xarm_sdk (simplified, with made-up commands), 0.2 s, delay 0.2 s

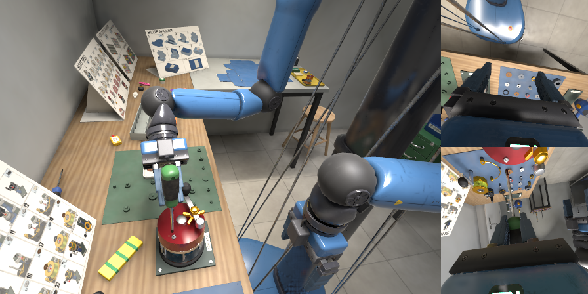R 405 67 251, -7 83 -55, -100 -9 0, 26. L 159 202 192, 0 0 -100, 0 100 0, 94. Base. Camera 407 399 645, -22 -76 -61, -97 21 9
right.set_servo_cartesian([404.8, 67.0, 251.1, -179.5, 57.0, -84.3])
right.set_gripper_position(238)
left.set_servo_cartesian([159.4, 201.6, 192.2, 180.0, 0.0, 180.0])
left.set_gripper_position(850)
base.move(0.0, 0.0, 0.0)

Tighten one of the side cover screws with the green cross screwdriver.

right.set_servo_cartesian([405.2, 67.2, 246.2, -180.0, 57.1, -78.6])
right.set_gripper_position(0)
left.set_servo_cartesian([159.2, 201.8, 192.2, 180.0, 0.0, 180.0])
base.move(-0.1, 0.0, 0.0)
